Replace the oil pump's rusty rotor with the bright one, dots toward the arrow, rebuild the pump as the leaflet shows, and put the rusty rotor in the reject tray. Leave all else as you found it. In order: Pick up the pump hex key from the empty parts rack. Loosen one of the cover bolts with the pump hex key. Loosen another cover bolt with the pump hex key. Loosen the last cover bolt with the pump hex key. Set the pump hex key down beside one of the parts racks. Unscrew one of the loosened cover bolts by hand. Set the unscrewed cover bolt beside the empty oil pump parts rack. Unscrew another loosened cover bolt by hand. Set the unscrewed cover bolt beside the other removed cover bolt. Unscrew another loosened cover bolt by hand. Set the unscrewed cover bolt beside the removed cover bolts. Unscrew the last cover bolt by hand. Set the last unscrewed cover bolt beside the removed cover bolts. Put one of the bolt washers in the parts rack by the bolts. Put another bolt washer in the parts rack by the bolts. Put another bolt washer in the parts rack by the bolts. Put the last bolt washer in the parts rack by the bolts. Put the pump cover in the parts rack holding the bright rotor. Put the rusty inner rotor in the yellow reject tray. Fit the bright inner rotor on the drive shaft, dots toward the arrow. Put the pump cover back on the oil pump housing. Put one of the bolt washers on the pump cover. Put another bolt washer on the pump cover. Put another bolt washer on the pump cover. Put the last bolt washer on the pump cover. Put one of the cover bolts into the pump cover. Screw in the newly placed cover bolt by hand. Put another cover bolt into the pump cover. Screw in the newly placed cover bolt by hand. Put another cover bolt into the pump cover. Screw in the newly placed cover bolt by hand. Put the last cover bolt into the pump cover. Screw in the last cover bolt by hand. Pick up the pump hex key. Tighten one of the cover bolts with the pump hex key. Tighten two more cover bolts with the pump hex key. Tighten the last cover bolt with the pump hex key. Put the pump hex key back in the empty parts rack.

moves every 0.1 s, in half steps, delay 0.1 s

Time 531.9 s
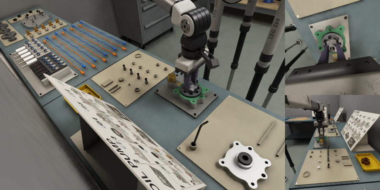C545 R529618375500600500427500432024e492545456

R500504500
R500504500
R500504500
R500504500
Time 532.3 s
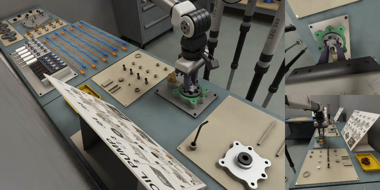C545 R529619375500600500427500432024e492545456

hold
R500502500
R500504500
R500504500
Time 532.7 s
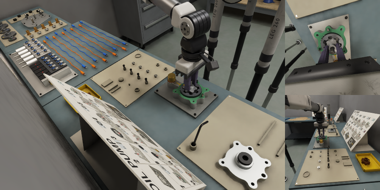C545 R529620375500600500427500432024e492546456

R500504500
R500504500
R500504502
R500506502
R500500500
hold
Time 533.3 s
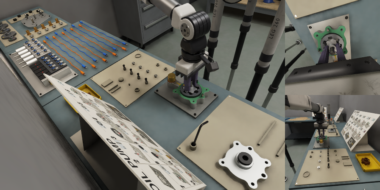C545 R529621375500600500427500432024e492546456

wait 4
R500500502
R500502502
hold
R500504500
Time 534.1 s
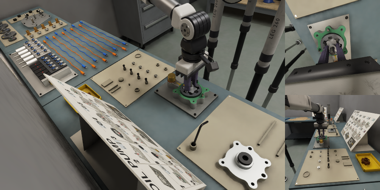C545 R529621375500600500427500432024e492546456

hold
hold
hold
R500500500
hold
hold
hold
R500500500500500500515
R500500500500500500512
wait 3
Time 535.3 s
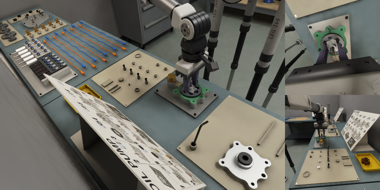C545 R529621375500600500427500432039e492546456

hold
hold
hold
R500484498500500500521
R500468498
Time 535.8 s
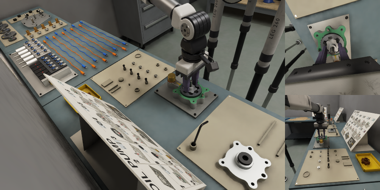C545 R529621375500600500427500432036e492546456

R504450494500498500500
R509442484500494500500
R521458463500486500500
R532480443500478500500
